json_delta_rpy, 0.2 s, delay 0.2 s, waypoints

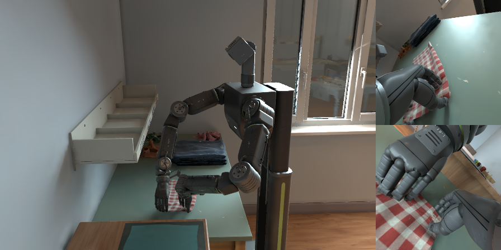R 483 120 14, 0 0 -100, 18 98 0, 30, tips 13 18 104, 18 61 105, 3 61 105, -11 61 102, -23 63 91. L 379 146 13, 0 0 -100, 18 98 0, 30, tips 12 -18 105, 18 -60 105, 3 -60 105, -11 -61 102, -23 -62 92. Base. Camera 601 1492 867, -16 -94 -31, -98 18 -2

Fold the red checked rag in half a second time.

{"right": {"position": {"x": 0.1, "y": 0.1, "z": -5.2}, "rotation": {"roll": 0.1, "pitch": 0.0, "yaw": 0.5}, "grip": 0.38, "thumb": {"thumb_x": 0.2, "thumb_y": 0.5, "thumb_z": 0.5}, "index": {"index_x": -0.1, "index_y": -0.3, "index_z": 0.2}, "middle": {"middle_x": 0.0, "middle_y": -0.6, "middle_z": 0.7}, "ring": {"ring_x": 0.0, "ring_y": -0.2, "ring_z": -0.3}, "little": {"little_x": 0.2, "little_y": -0.2, "little_z": -0.2}}, "left": {"position": {"x": 0.1, "y": -0.4, "z": -2.7}, "rotation": {"roll": 0.1, "pitch": 0.0, "yaw": 0.0}, "thumb": {"thumb_x": 0.0, "thumb_y": -0.1, "thumb_z": 0.0}, "index": {"index_x": -1.0, "index_y": -0.1, "index_z": 1.0}, "middle": {"middle_x": 0.1, "middle_y": -0.1, "middle_z": 0.6}, "ring": {"ring_x": 0.1, "ring_y": 0.2, "ring_z": 0.3}, "little": {"little_x": 0.0, "little_y": -0.2, "little_z": 0.0}}, "base": {"forward": 0.7, "left": -0.4, "turn_left": 0.0}}
